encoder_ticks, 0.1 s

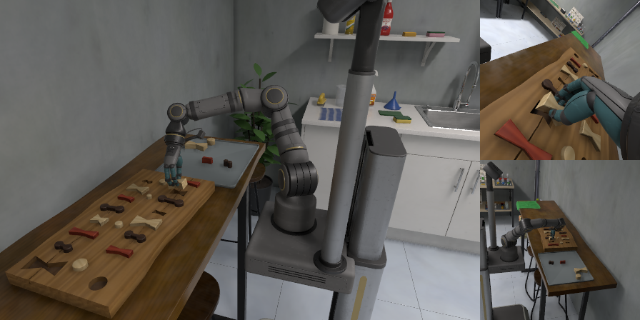R joints 63 42 80 97 -4 70 -73, 433 71 78, -10 0 -99, 3 100 0, 11, tips 13 28 104, 20 51 105, 6 52 105. Torso joints 590. Base. Camera -6 864 580, 25 -87 -43, -96 -28 1
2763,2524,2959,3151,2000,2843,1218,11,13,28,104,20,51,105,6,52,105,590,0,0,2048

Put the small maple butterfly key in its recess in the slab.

2799,2528,2967,3202,2003,2782,1203,0,15,41,99,19,44,103,5,46,103,590,0,0,2048
